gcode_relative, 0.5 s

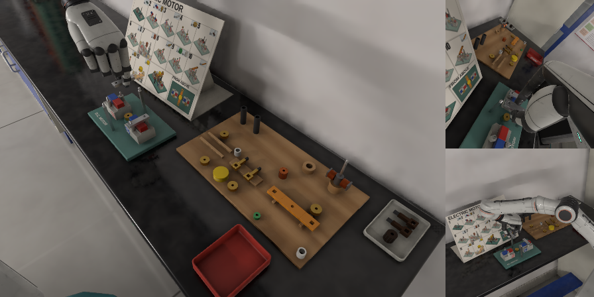R 667 58 152, 0 -5 -100, -37 -93 5, 3, tips 21 48 176, 23 81 178, 9 64 89, -14 60 80, -31 59 73. Base. Camera 185 -518 606, 60 33 -73, 47 -88 -1

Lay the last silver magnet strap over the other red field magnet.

G91 G1 X0.0 Y54.2 Z-43.4 A0.0 B0.0 C0.0 S0.0
